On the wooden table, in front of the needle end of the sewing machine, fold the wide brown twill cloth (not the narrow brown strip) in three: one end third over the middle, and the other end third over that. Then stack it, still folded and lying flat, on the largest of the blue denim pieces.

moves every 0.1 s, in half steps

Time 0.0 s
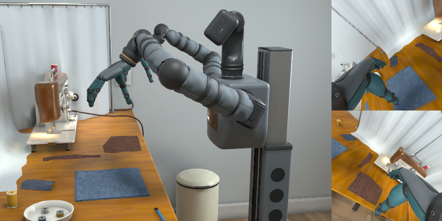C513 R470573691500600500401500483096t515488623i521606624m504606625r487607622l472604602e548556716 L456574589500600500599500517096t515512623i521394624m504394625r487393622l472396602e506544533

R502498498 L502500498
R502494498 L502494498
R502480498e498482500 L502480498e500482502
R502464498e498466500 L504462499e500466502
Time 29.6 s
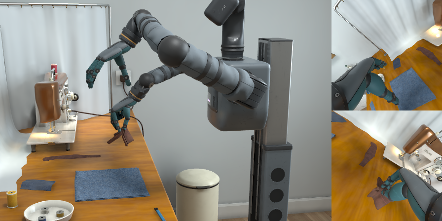C513 R454621676500600500400500502000t515537625i525550626m508551625r490543556l478542551e530557717 L456560589500600500599500517096t515512623i521394624m504394625r487393622l472396602e506529533

Re498514500 Le498500502
hold
hold
R500494474500498500500 L507500473
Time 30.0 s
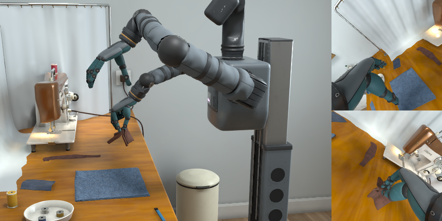C513 R454621676500600500400500502000t515537625i525550626m508551625r490543556l478542551e530558717 L456559589500600500599500517096t515512623i521394624m504394625r487393622l472396602e506529533

R497488445500494500500 L511500447
R497484420502492500500e449546487 L515500423
R500486407502492500500 L517500412
R500486401500494500500 L518500406
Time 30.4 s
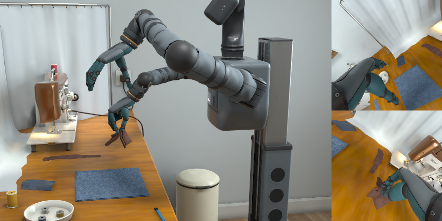C513 R453618663500600500400500498000t515537625i525550626m508551625r490543556l478542551e520567714 L458559576500600500599500517096t515512623i521394624m504394625r487393622l472396602e512533520

R502492401500494500500 L518500406
R502492403500492500500 L518498408
R502492401500492500500 L518498408e553520448
R504494401500492500500e426534431 L518500406e557520453
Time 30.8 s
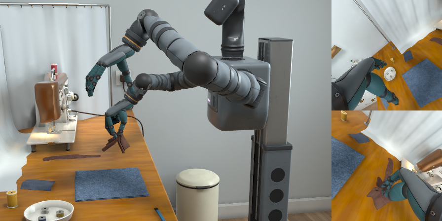C513 R453616638500600500400500492000t515537625i525550626m508551625r490543556l478542551e504578702 L462559553500600500599500517096t515512623i521394624m504394625r487393622l472396602e523538507

R505496399500492500500 L518500406
R504496401500494500500 L518500406
R504496401500494500500 L517500410
R506496402498492502500 L514498427
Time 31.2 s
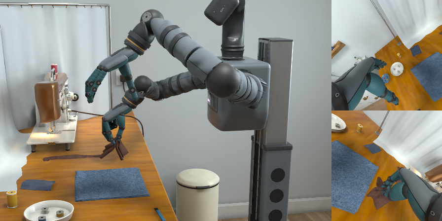C513 R454616619501600501401501487000t515537625i525550626m508551625r490543556l478542551e490584684 L465560535500600500599500517096t515512623i521394624m504394625r487393622l472396602e535543499

R506498402498492502500 L511498449
R506500404500492500500e466504413 L506500477
R504502405500492500500e473498410
R504506405498494500500e480500412
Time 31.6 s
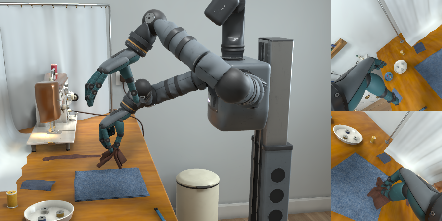C513 R455616594501600501402501480000t516537625i525550626m508551625r490543556l478542551e483585664 L466560525500600500599500517096t515512623i521394624m504394625r487393622l472396602e539545497

R507512410498494502500e487494421 L503498505
R505522434500492502500e495498446
R504526462500492502500e501506472
R502520486498496500500
